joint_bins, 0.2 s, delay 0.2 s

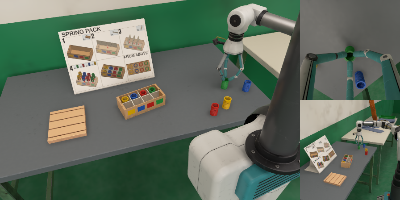R joints 90 68 -82 87 -92 93 -75, 549 -405 60, 0 0 -100, 7 -100 0, 19, tips 0 -15 198, 13 8 199, -15 8 199. Torso joints 280. Base. Camera -117 255 713, 69 -27 -67, -39 -92 -3

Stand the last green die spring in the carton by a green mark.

138 124 133 127 131 143 131 5 128 128 128 130 129 129 126 129 129 128 128 128 128
